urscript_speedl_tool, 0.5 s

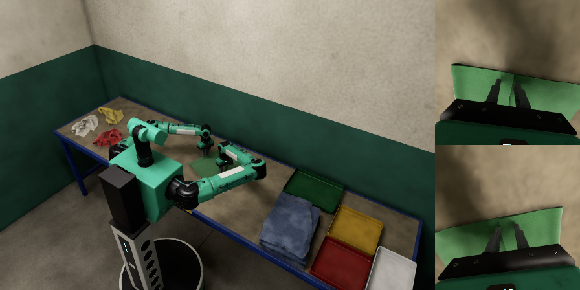R 41 1429 1483, -4 100 -3, -80 -5 -59, 30. L -88 1428 1655, -4 100 -3, 80 5 59, 30. Base. Camera 1470, 0 63 78, 100 0 0

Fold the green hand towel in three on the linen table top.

speedl(in_tool([-0.004, -0.008, 0.014, 0.00, 0.00, 0.00]), a=5) # right
rq_move(186) # right
speedl(in_tool([-0.001, 0.000, 0.014, 0.00, 0.00, 0.00]), a=5) # left
rq_move(185) # left
set_base([0.000, 0.000, 0.000])
